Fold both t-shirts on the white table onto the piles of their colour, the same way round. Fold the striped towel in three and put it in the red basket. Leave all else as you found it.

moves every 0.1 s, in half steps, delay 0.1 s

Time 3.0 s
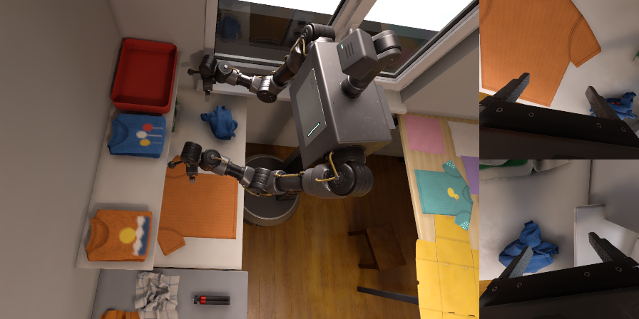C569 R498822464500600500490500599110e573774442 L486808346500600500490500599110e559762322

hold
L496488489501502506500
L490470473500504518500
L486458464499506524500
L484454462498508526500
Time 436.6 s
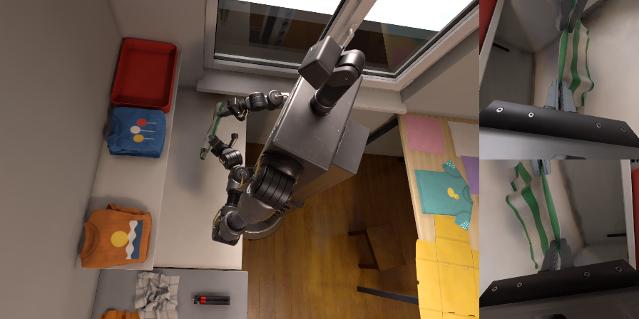C569 R514804418419558493441420515007e636770429 L506804389459556572562575477005e524771275

hold
hold
hold
hold
hold
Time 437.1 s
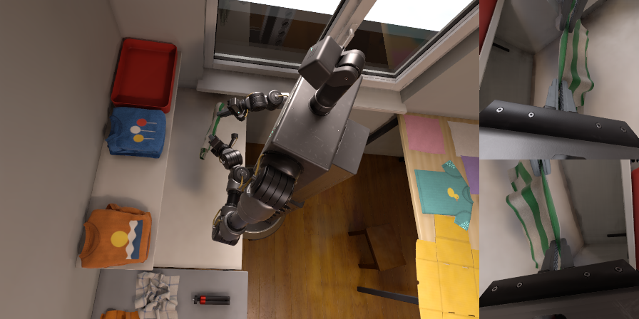C569 R514804418419558493441420515007e636770429 L506804389459556572562575477005e524771275

hold
hold
hold
hold
hold
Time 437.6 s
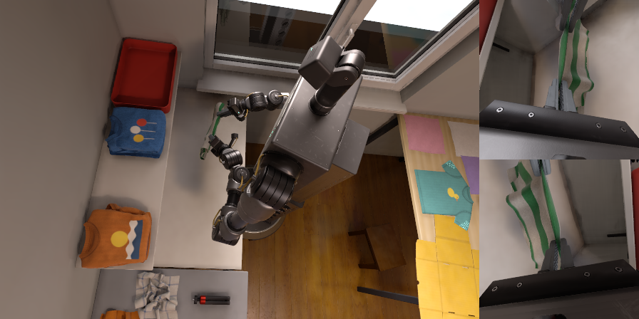C569 R514804418419558493441420515007e636770429 L506804389459556572562575477005e524771275

hold
R497484503504504509500 L495484505504502509500
R494468509506508518500 L490468510508502518500
R493456511508510520500 L489458512507504522500
R491450512508510520500 L489452514507504522500
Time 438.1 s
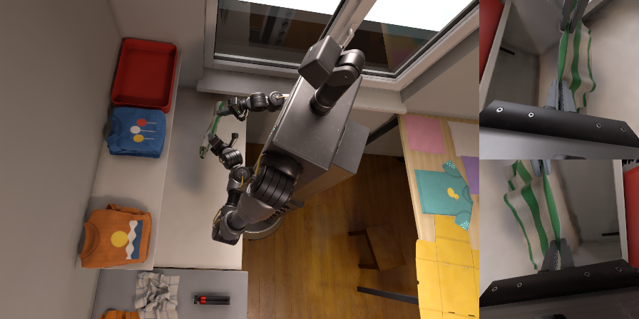C569 R513801419416553496447417515007e637770426 L505801390456551574557579479005e524772275

R491446514510510521500 L483446519509504523500e495502513
R488442516509510523500 L483442521509504523500e492502517
R489440514507508522500 L483440521509502523500e492502517
R486438515508508520500 L481438520509502523500e494502519
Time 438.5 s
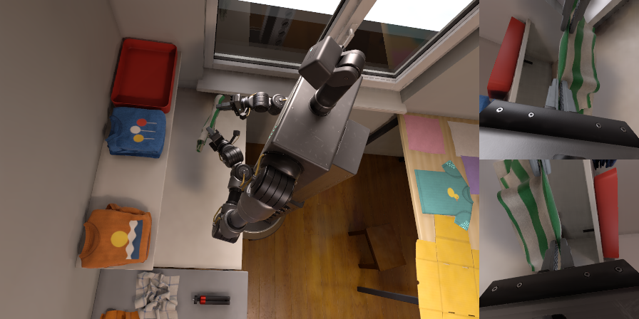C569 R511790422409540505461409512007e639770419 L502790393452539578543588482005e524772277

R486438517508508518500 L481436522508502520500
R483432519506508518500 L480432524508500518500
R480430524507508516500 L478430526508498518500
R477424528507508514500 L475426527508496518500
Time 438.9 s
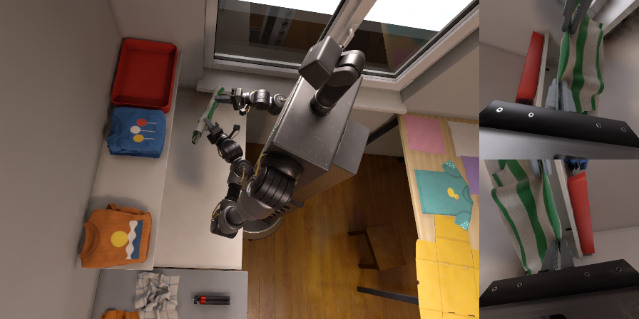C569 R508776426405527512474404509007e638771415 L498776398447527581530595487005e522773282

R475420529507508516500 L475422529507498516500
R473420531507508516500 L473420531507498516500e483498549
R468420532507508516500 L472420533508498518500e478496550
R466422533507508516500 L471422530508498518500e480494551
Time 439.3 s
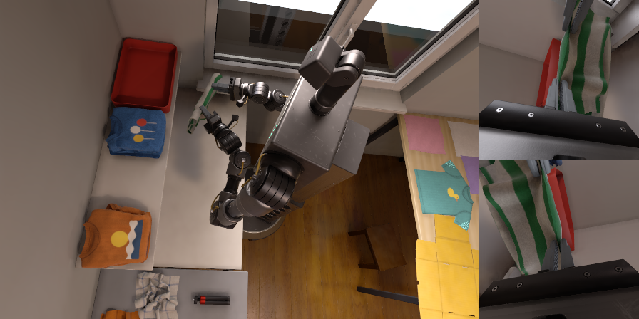C569 R503760432403516519485401505007e630773414 L492760404443516581518598493005e520773292

R466426533507508516500 L471426530506498518500e477492546
R466428531505508513500 L471428530507498516500e475490548
R464432531504506509500 L469432528506496512500e480490553
R458432530503504507500 L465434529504492509500e484488562
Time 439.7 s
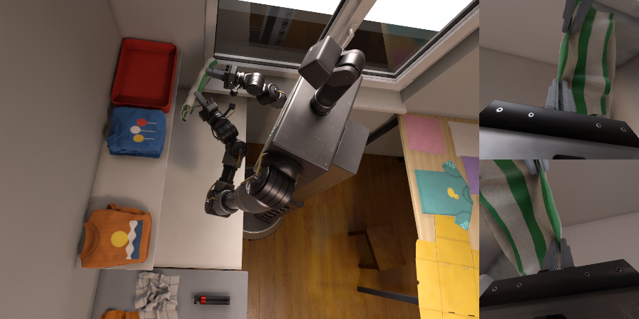C569 R496743439403505525495400502007e617776414 L486744411441505580505600498005e516772302

R454434533 L462434530503492507500
R451434534500502502500 L460434530501492504500
R447438533500504502500 L460438530501492504500
R446446529502504502500 L459446528503492507500
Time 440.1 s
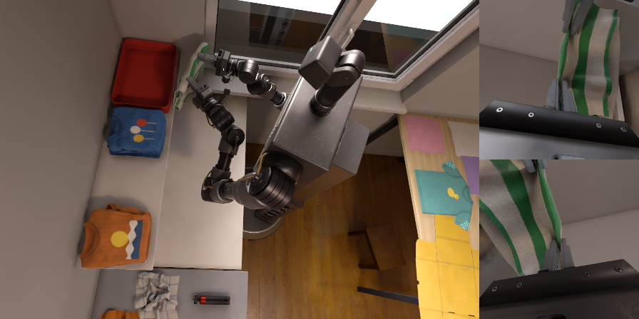C569 R486729446404502527498400501007e598777421 L478729418436501577501600500005e512768316

R449460525502502502500 L460460522503492507500
R450472523502502502500 L463472520501492504500
R452486522500500498500 L463486518500492500500
R451498518499500494500 L463498518499490496500
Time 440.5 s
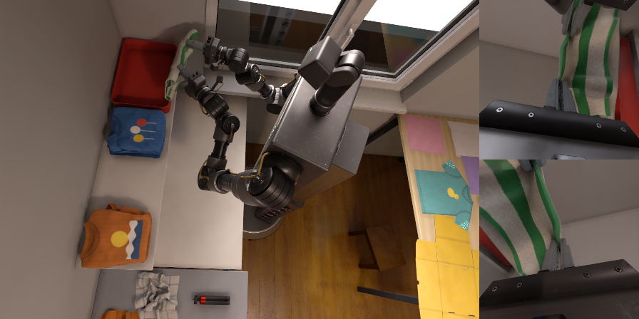C569 R474720452404501530499400500007e582774427 L469720423432497573497600501005e508764325

R449504515500500492500 L462502516500490492500
R448504513500498492500 L462504512500492492500
R450504511500498490500 L463506510500492492500
R457506511500498490500 L467506509498492491500
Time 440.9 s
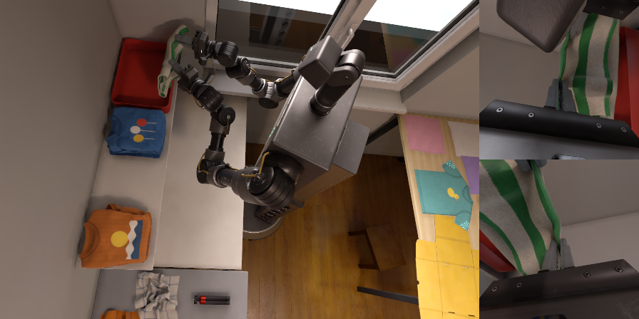C569 R463720456404506529494400500007e572770432 L461720427427501568502600500005e506761331

R465506509500498490500 L474504506498492491500
R475504509500500490500 L482502506499492494500e497488522
R489500504 L491502502499494496500
hold
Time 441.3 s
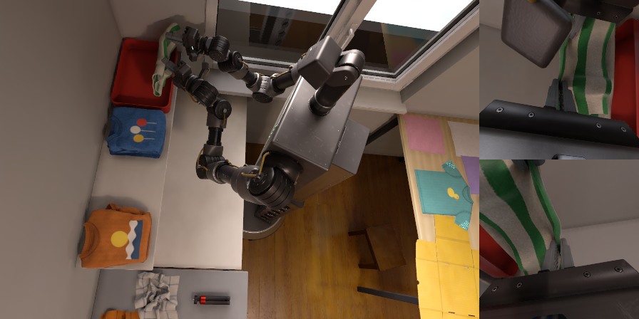C569 R455722458405513528486401500007e565767436 L455721429423506564507600500005e506759336

R500500498 L500500498
hold
hold
hold
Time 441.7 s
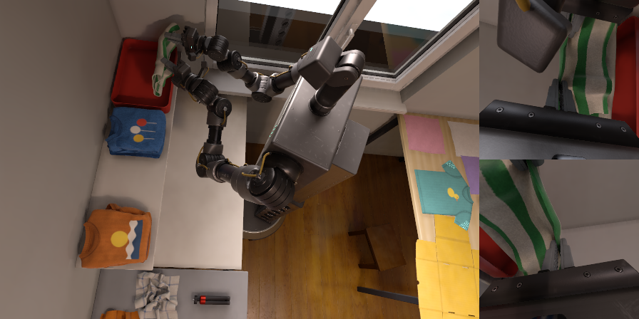C569 R455721458405514528486401500007e564766436 L455722428423507563508600499005e506758336

hold
hold
hold
R498512498500498492500 L498512498500500490500
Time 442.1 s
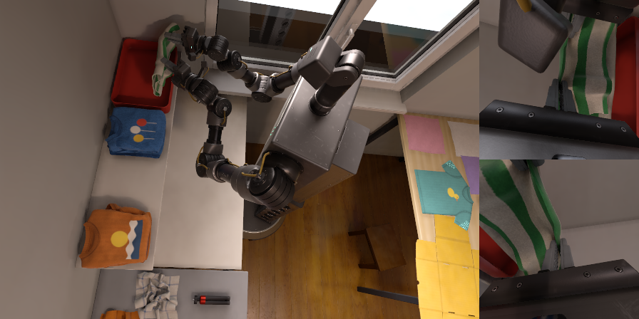C569 R455722458405514528486401500007e564766436 L455722429423507563508600499005e506758336

R497526497500498484500 L497526497498498481500
R496536499500498482500 L497536497499496479500
R497542497500498482500e499500496 L497542497498496481500
R497542497500500482500e497500495 L497542497496496481500
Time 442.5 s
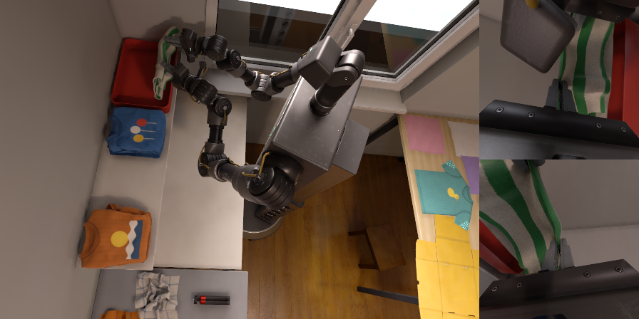C569 R454728458407524527475403500007e564766437 L454728428423517562520598499005e508759338

R493540496500500482500 L493542496497496479500
R484540498500498482500 L486540499497496475500
R477540501499496479500 L477538501496494474500
R469538501497496477500 L469538501496494474500
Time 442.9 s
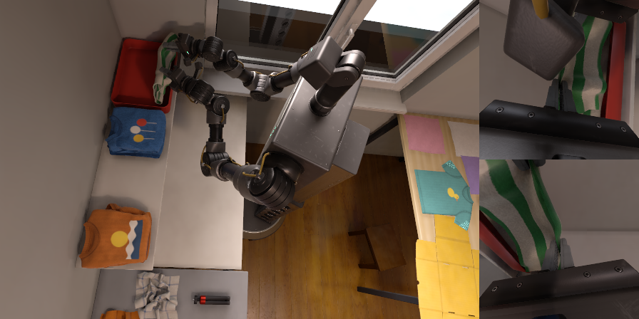C569 R452736457410536526463407500007e562765437 L452736428425530559536593497005e510759339

R465536502497496477500 L463538500496492472500
R461532499498496481500 L461534499497494477500
R463530500500496484500 L463528500496494481500
R463528500500496484500 L463528500496494483500
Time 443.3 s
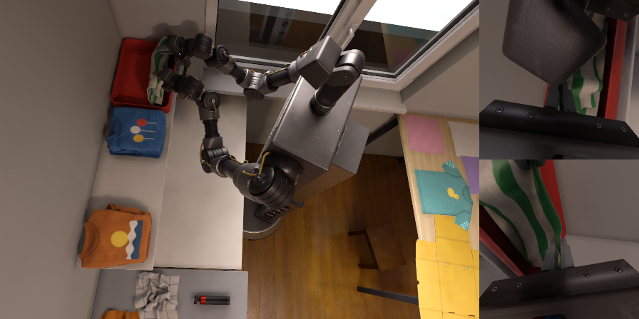C569 R444744458416550523449414500007e554761435 L444744428429545554552585497005e510757342

R465526500498498483500 L463526502495496485500e490488510
R465528500498498483500 L463528502495496485500e483488504
R465528500497498485500 L463528500498494483500e486486509
R465530500499498487500 L466530498497494485500e488488510
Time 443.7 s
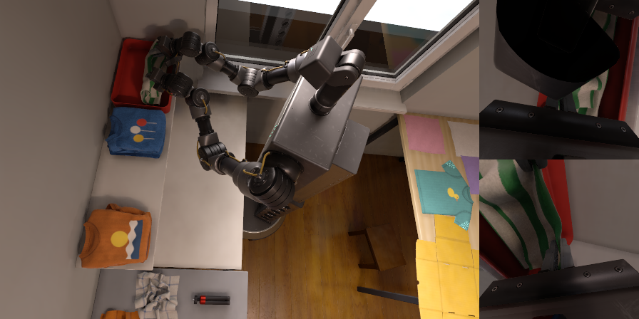C569 R436750458422560520439421500007e546756436 L436750429433555550562578496005e507754345

R467530501499498487500 L467532499497496487500e486488507
R469532501499498487500 L469530501497496487500
R471530502498498489500 L471530502497496487500
R475528501498500489500 L475528501495496487500
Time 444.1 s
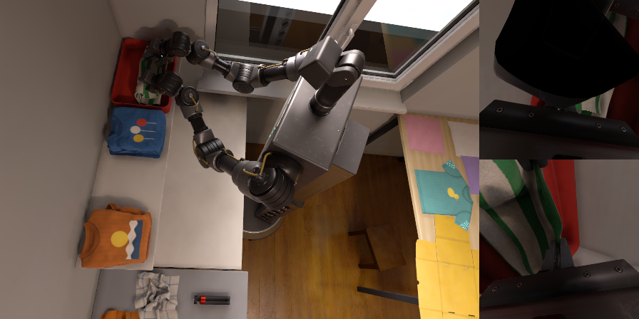C569 R429757458428567518432427500007e540750436 L428757429437563546570571497005e505751347

R482522500500500490500 L480522500496496489500
R490510500 L490510500497496493500e489490504
hold
hold
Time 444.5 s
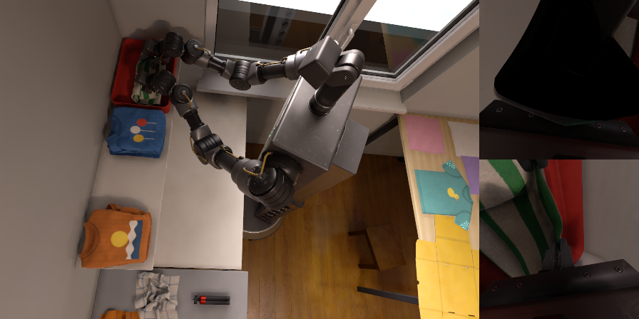C569 R425761459432571518428430500007e536746437 L425761429440568542574567497005e503748350

R500500498498500500500
hold
R500500500
hold
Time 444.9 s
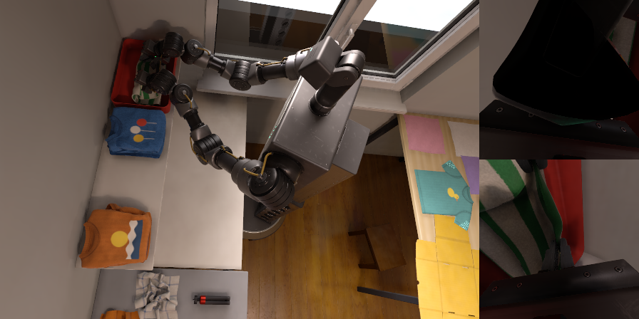C569 R425761458432571517428430501007e536746437 L425761429440568542574567497005e503748350

hold
R496504501498498498500 L497506497498498498500
R491512502499496496500 L493512496497496497500
R487516501497496495500 L488516497495494497500
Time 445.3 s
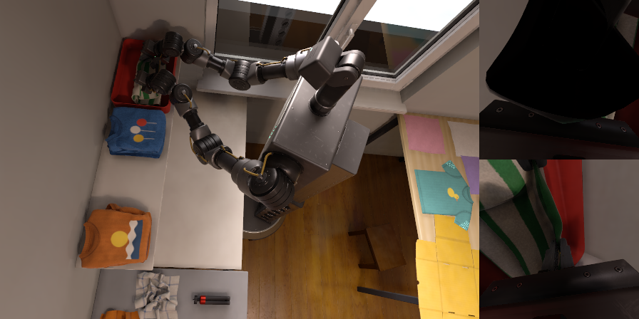C569 R425762459432571516428431501007e535746437 L424762429441569541575566498005e503748350

R485518501497498495500 L486518499495494495500
R485516503497498495500 L486518499495494495500
R487516503497496495500 L486516497495494497500
R491512502497496495500 L490514498495494497500
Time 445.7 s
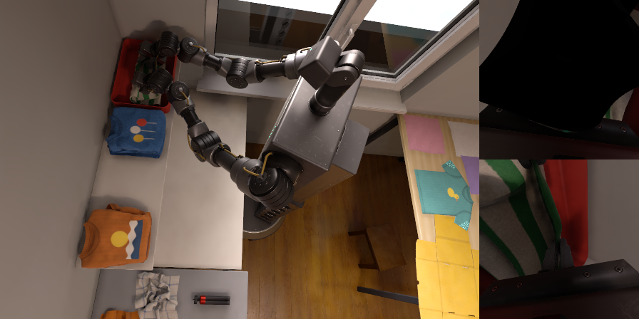C569 R421766459434574513425434500007e532742437 L421766428441572536577564498005e501745351

R494510501497498497500 L493510496495496497500
L497504497497496497500
hold
R500498500500500498500
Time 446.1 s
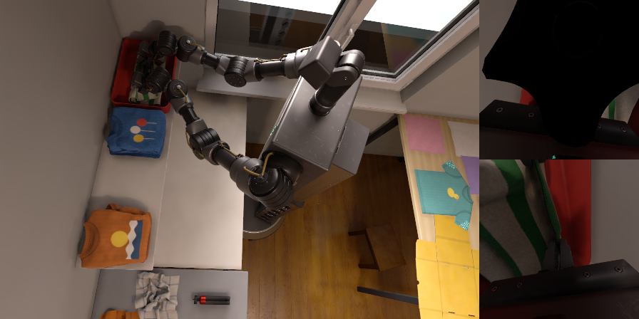C569 R420768459435575511424435501007e530740437 L420768428441574532578562499005e499743353

hold
hold
hold
R500500500500500500519 L500500498500500500521
hold
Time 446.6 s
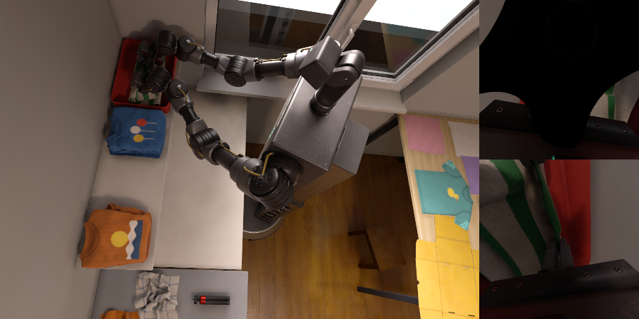C569 R420767459436576510424435500007e530739437 L420768428441574532578562499005e499743353

L500500500
hold
hold
L500498500
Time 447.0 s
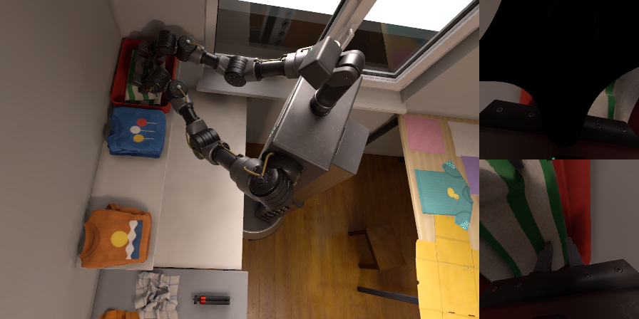C569 R420767459436576510424435500026e530739437 L420768428441574532578562499026e499743353

R500498500
hold
R502496500 L500496500
R504490499502500502500 L502488498
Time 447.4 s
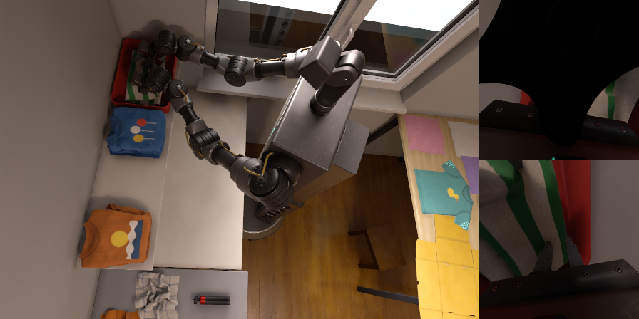C569 R420767459436576511424435500026e530739437 L420767428441574532578562499026e499742353

R506482499 L506482499502502502500
R508476500502502502500 L511476498
R512470501 L513470499502502502500
R516468500502502502500 L515468497502502500500
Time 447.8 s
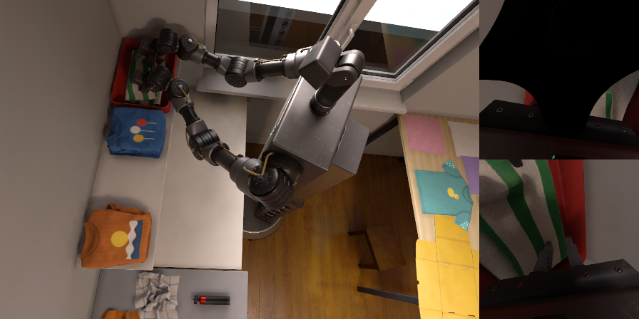C569 R422763459434575512425434500026e531740437 L421763428441573533577563499026e499743352

R518468500502502502500 L519468496502504500500
R521470499503502503500 L522468495503504503500
R523468499503502503500 L524468495503504503500
R523470499502502502500 L522472495504504501500
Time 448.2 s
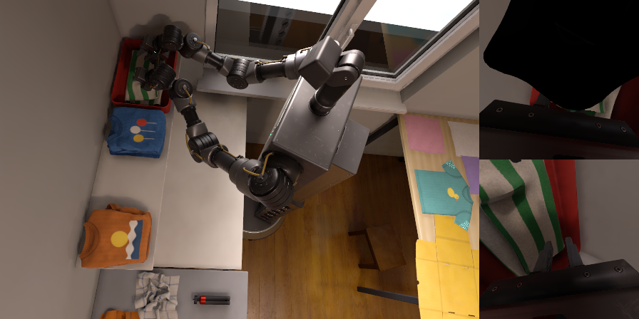C569 R426756459433573514426432500026e533743437 L426756427440572536576564498026e498744350

R518476500502502502500 L517476496504504501500
R510486500 L509486498
R502496500
L500500500
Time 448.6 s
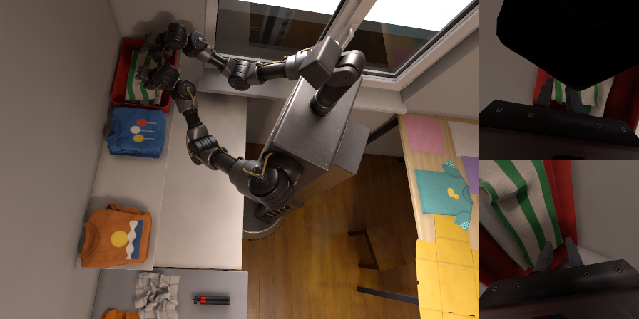C569 R429752459432572516427431500026e535745436 L429752426441571539576565498026e498746348

hold
hold
Le492500490
Le481502477
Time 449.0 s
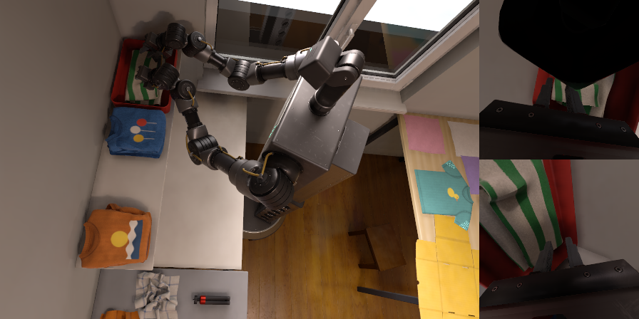C569 R429752459432572516427432500026e535745436 L429752426441571539576565498026e498746348

Le476502472
Le477500474
Le480498479
Le482496482
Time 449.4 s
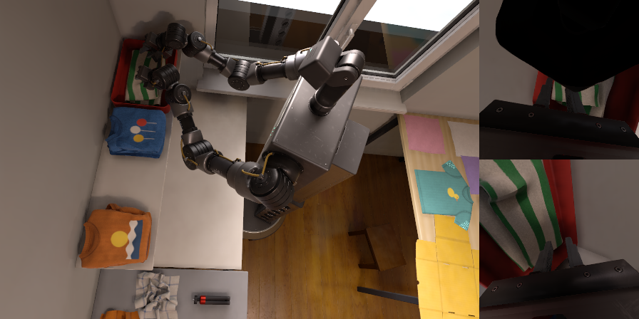C569 R429752459432572516427432500026e535745436 L429752426441571539576565498026e493746343

Le479494483
Le478490487
Le480488489
Le481486492
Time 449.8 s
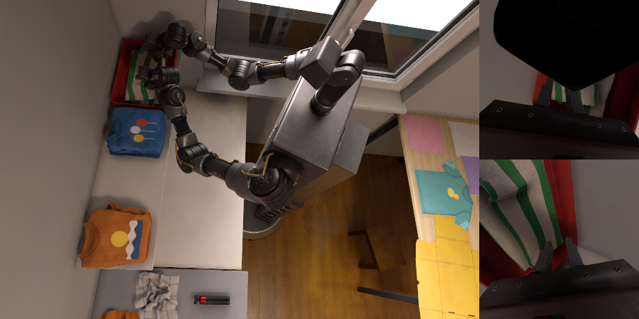C569 R429752459432572516427432500026e535745436 L429752426441570539576565498026e488744339

Le479482493
R506496499502502502540 L502498500503498497532e482484498
R519484498501504513540 L504500501508490492500
R533474499501504521540e538542488 L506500501513482489500
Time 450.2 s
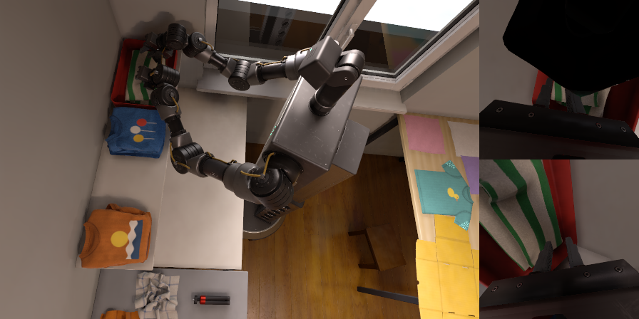C569 R430751459431571517428430500034e535745437 L429752426441571539577564500026e484741337

R543466499503504523540e544546485 L510498502515478487500
R548464496503504523535e547544490 L512496503517478487500
R550464495503506525500 L512498503517478489500
R550468495503506525500 L510500502515478489500
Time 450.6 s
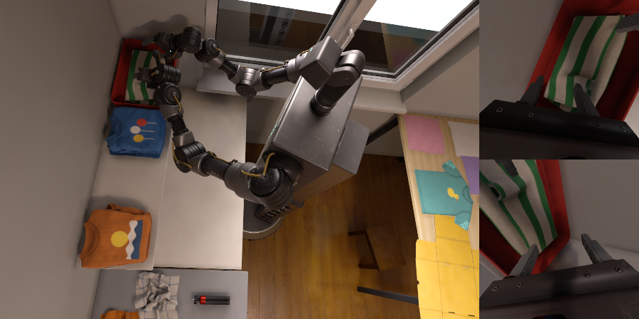C569 R439744458421558520441419501090e544755434 L431752427442572538581555520058e486742339

R550476495501504523500 L508498502515478487500
R552484495501504521500 L507498504515480487500
R555490494501504521500 L509498504515480489500
R557496492502502519500e568534499 L509500504515476487500
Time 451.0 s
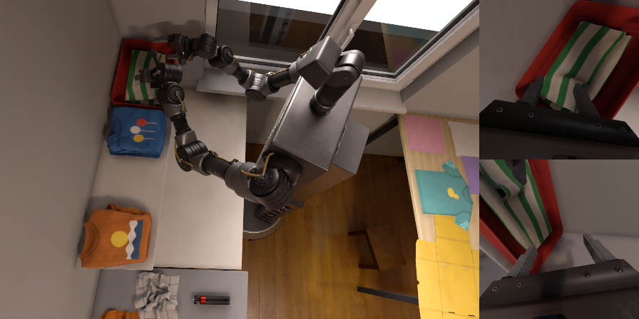C569 R450739457413543524456410502090e557763435 L432752427442573537581545538058e488743340

R561498491502502517500e570532491 L509504504516472485500
R563498492502502517500 L507510504514470483500
R563498492502502519500 L507514506512470482500
R564500490500504518500 L508518508512470482500
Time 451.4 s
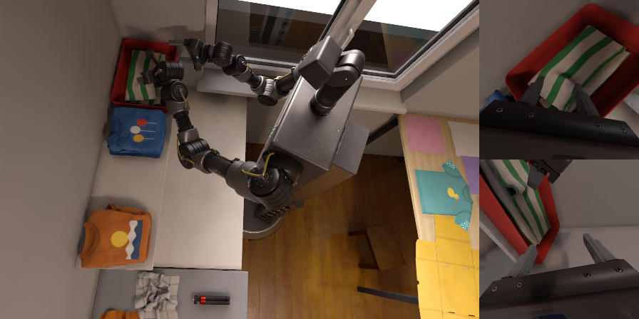C569 R464739455408531526468405501090e572770434 L434753428444576533575530559058e489742342

R561500491500504516500 L510520508514470483500
R558498490502502517500 L508522508514468483500
R553498491502502519500 L508524508514468483500
R545498492502502519500 L506522508512470482500
